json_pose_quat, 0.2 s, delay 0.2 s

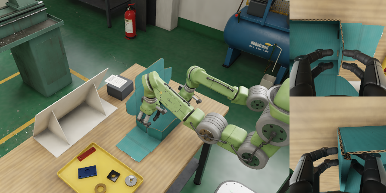R 562 -40 21, 24 5 -97, 1 100 5, 6, tips 18 -5 125, 18 17 130, -18 17 128, -18 -4 129. L 586 207 92, 4 0 -100, 2 100 0, 20, tips 18 18 131, 18 -18 131, -18 -18 131, -18 18 131. Base. Camera 74 872 1018, 47 -57 -67, -77 -63 0
{"right": {"position": [0.562, -0.040, 0.021], "rotation": [0.122, 0.007, 0.992, 0.024], "gripper": 0.006, "thumb": [0.018, -0.005, 0.125], "index": [0.018, 0.017, 0.130], "middle": [-0.018, 0.017, 0.128], "ring": [-0.018, -0.004, 0.129]}, "left": {"position": [0.586, 0.207, 0.092], "rotation": [0.020, 0.011, 1.000, -0.001], "gripper": 0.020, "thumb": [0.018, 0.018, 0.131], "index": [0.018, -0.018, 0.131], "middle": [-0.018, -0.018, 0.131], "ring": [-0.018, 0.018, 0.131]}, "base": [0.000, 0.000, 0.000]}

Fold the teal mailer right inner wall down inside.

{"right": {"position": [0.562, -0.040, 0.022], "rotation": [0.123, 0.007, 0.992, 0.025], "gripper": 0.000, "thumb": [0.019, -0.001, 0.121], "index": [0.018, 0.010, 0.127], "middle": [-0.018, -0.004, 0.113], "ring": [-0.018, 0.020, 0.109]}, "left": {"position": [0.589, 0.196, 0.099], "rotation": [0.021, 0.011, 0.999, -0.028], "gripper": 0.013, "thumb": [0.018, 0.014, 0.131], "index": [0.018, -0.013, 0.131], "middle": [-0.018, -0.013, 0.131], "ring": [-0.018, 0.014, 0.131]}}
